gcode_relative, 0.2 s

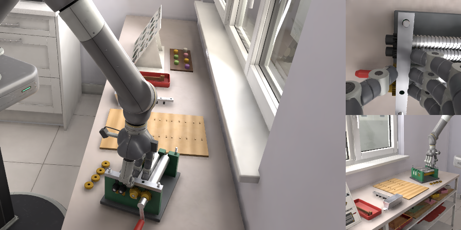R 581 71 132, -1 0 -100, -16 99 0, 15, tips 0 -20 175, 30 18 177, 0 17 178, -30 18 177. Base. Camera 961 -597 858, -32 78 -54, 89 44 10

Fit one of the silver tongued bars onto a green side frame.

G91 G1 X0.0 Y0.0 Z-3.7 A0.0 B0.0 C0.0 S0.1
